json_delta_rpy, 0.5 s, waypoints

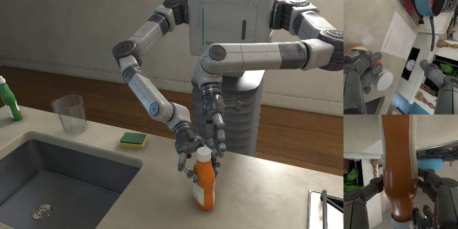R 690 105 120, 67 66 -33, -70 72 0, 43, tips 0 -30 145, 12 30 146, -12 30 146. L 688 144 222, 66 34 -67, 59 31 74, 70, tips 0 45 146, 12 -43 147, -12 -43 147. Camera 1272 294 703, -77 -37 -52, -40 91 -6

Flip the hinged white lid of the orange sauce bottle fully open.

{"right": {"position": {"x": -1.3, "y": -0.3, "z": -4.6}, "rotation": {"roll": -0.3, "pitch": 0.2, "yaw": -0.1}, "grip": 0.23, "thumb": {"thumb_x": 0.0, "thumb_y": 27.4, "thumb_z": -9.7}, "index": {"index_x": 0.0, "index_y": -21.5, "index_z": -5.8}, "middle": {"middle_x": 0.0, "middle_y": -22.4, "middle_z": -5.9}}, "left": {"position": {"x": 4.0, "y": -5.0, "z": 19.9}, "rotation": {"roll": -0.1, "pitch": -0.2, "yaw": -0.1}, "thumb": {"thumb_x": 0.0, "thumb_y": -0.3, "thumb_z": -0.7}, "index": {"index_x": 0.0, "index_y": -0.8, "index_z": 0.0}, "middle": {"middle_x": 0.0, "middle_y": 0.3, "middle_z": 0.1}}}
